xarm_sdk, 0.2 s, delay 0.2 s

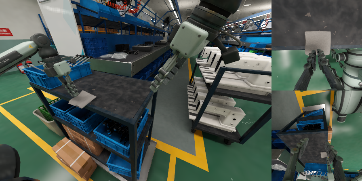R 431 79 1046, 14 39 -91, -94 33 0, 61. L 376 511 921, 11 -11 -99, 21 -97 13, 6. Camera 149 39 1176, 78 37 -51, 43 -90 0
right.set_servo_cartesian([431.0, 78.7, 1045.7, -180.0, 24.6, -109.3])
right.set_gripper_position(447)
left.set_servo_cartesian([376.0, 511.5, 920.6, 172.6, -4.9, 13.2])
left.set_gripper_position(45)

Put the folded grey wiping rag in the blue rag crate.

right.set_servo_cartesian([431.0, 78.5, 1045.4, -180.1, 24.7, -109.4])
left.set_servo_cartesian([362.4, 520.1, 922.8, 160.5, -10.0, 25.7])
left.set_gripper_position(175)
